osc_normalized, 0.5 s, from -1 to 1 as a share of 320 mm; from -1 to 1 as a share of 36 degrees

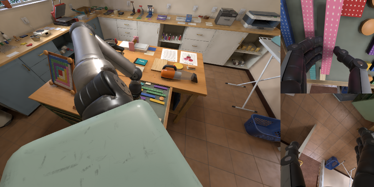R 390 -357 443, 0 0 -100, 0 100 0, 126, tips 0 -75 145, 23 74 147, 0 74 147, -23 74 147. L 219 414 69, -3 -2 -100, 70 72 -4, 21, tips 0 22 145, 23 -16 146, 0 -17 147, -23 -17 146. Base. Head 64 52. Camera 85 68 727, 27 55 -79, 90 -44 0

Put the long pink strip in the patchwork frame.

[-0.001, 0.000, 0.001, 0.000, 0.000, 0.000, -1.00, 0.000, 0.000, 0.000, 0.000, 0.000, 0.000, 0.000, 0.000, 0.000, 0.000, 0.000, 0.000, -0.272, 0.295, 0.017, -0.111, 0.095, 0.043, 0.90, 0.000, 0.000, 0.000, 0.000, 0.000, 0.000, 0.000, 0.000, 0.000, 0.000, 0.000, 0.000, 0.000, 0.000, 0.000, 0.000, 0.000]
